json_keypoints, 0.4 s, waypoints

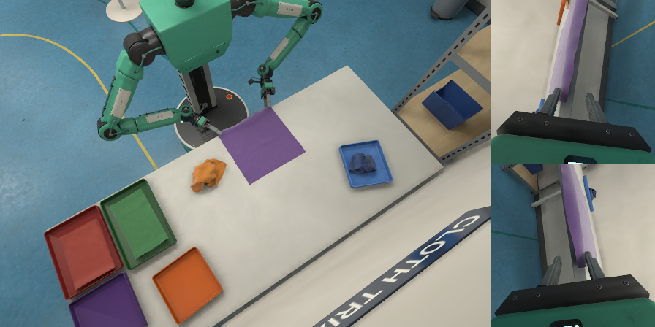R 398 -99 763, 85 47 -24, 27 0 96, 47. L 399 207 761, 85 -47 -24, -27 0 -96, 51. Base. Camera 1021 -304 2015, -31 18 -94, 53 85 -1
{"right": {"points": [296.3, -155.1, 791.1, 389.4, -98.8, 730.4, 407.4, -98.8, 794.8]}, "left": {"points": [296.8, 263.6, 790.1, 388.9, 207.1, 727.0, 408.5, 207.2, 795.5]}, "base": [0.0, 0.0, 0.000]}

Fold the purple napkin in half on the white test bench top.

{"right": {"points": [296.4, -155.6, 793.2, 389.2, -99.4, 732.0, 407.4, -99.3, 795.9]}, "left": {"points": [298.1, 263.6, 793.1, 390.9, 207.3, 732.4, 409.0, 207.2, 795.8]}, "base": [0.0, 0.1, 0.000]}
